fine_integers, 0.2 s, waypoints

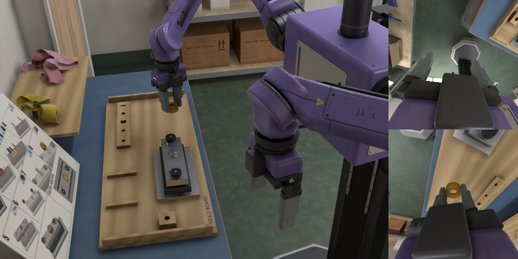R 395 -340 113, 0 -1 -100, 94 33 0, 36. L 401 286 269, 0 0 -100, 0 -100 0, 94. Base. Camera 707 806 837, -26 -78 -57, -94 35 -5
39510,-33978,11309,18187,25579,-113,3624,40115,28606,26887,-31413,0,-1,9400,0,0,0

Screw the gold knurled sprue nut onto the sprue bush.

40763,-30018,12697,11547,29255,5,2622,40112,28608,26909,-31416,-2,-8,9400,14,6,0
